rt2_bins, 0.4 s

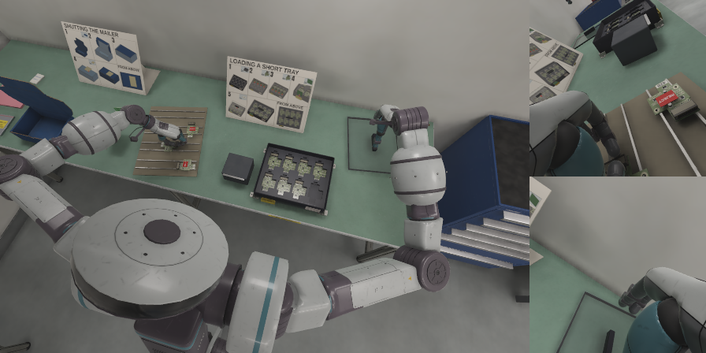R 788 -484 238, 0 0 -100, 100 0 0, 119, tips 21 -14 152, 30 130 154, 6 130 155. L 630 402 24, 0 0 -100, -32 95 0, 0, tips 24 -43 133, 28 -71 135, 9 -54 85. Base. Camera 103 -201 1112, 39 11 -91, 25 -97 -1

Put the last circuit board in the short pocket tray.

0 128 128 128 128 128 128 0 128 128 128 128 128 128 128 128 128 128 128 131 128 128 128 255 128 128 128 128 128 128 128 128 126 128 128 128
